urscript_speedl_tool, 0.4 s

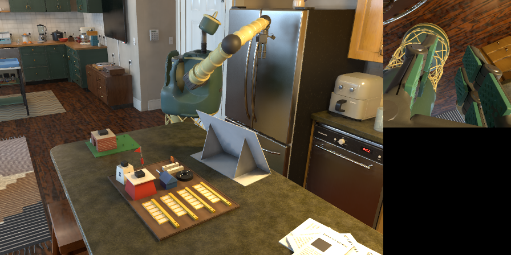R 501 334 2317, 0 100 0, -21 0 -98, 34. Base. Camera 797, 0 36 93, 100 0 0

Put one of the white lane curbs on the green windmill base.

speedl(in_tool([-0.001, 0.000, 0.001, 0.00, 0.00, 0.00]), a=5)
rq_move(178)
set_base([0.087, -0.003, -0.149])
